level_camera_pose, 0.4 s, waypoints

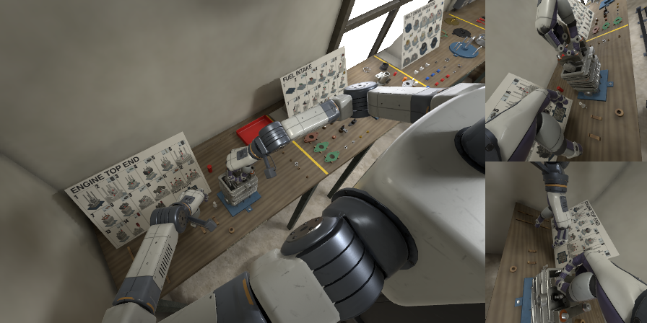R -16 726 402, 0 100 0, -100 0 -4, 0, tips 24 41 123, 23 58 124, 7 44 65, -10 40 57, -21 40 52. L -151 780 296, -1 100 0, -22 0 -98, 81, tips 15 2 124, 24 -95 125, 6 -95 125, -10 -40 66, -21 -39 59. Base. Camera 950, 0 84 54, 100 0 0
R496682350500600500400500496000t500500500i500500500m500500500r500500500l500500500 L462695324499600500478500402081t500500500i500500500m500500500r500500500l500500500 B500500500

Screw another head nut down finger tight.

R495682350500600500400500496000t513518491i498489496 L462695324500600500478500402082r500500499l501501500
